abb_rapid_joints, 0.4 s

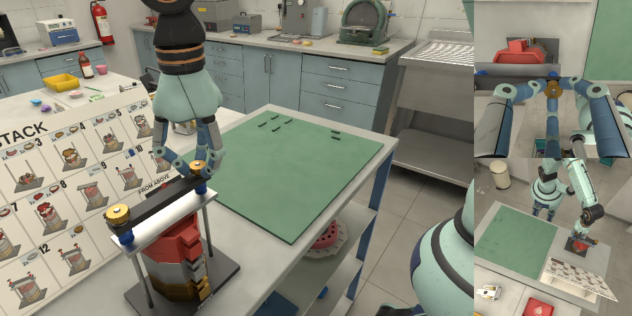R joints -46 18 85 -6 71 166, 361 356 226, 0 0 -100, -49 -87 0, 22, tips 0 -19 146, 18 8 146, -17 9 146. Torso joints 280. Base. Camera 49 588 476, 59 -61 -53, -74 -67 -5
MoveAbsJ [-45.6,18.3,85.2,-5.8,71.3,166.3], vmax, fine, tool0;
g_MoveTo 22.2;
Set_thumb [0.0,-18.7,145.5];
Set_index [17.9,7.7,145.9];
Set_middle [-17.0,8.8,145.9];
Set_torso [280.0];
Set_base [0.0,0.0,0.0];

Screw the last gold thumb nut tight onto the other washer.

MoveAbsJ [-45.6,18.4,85.0,-5.8,71.4,166.5], vmax, fine, tool0;
g_MoveTo 23.5;
Set_thumb [0.0,-20.7,145.6];
Set_index [20.1,8.8,146.0];
Set_middle [-19.1,9.9,145.9];
Set_base [-0.2,0.0,0.0];
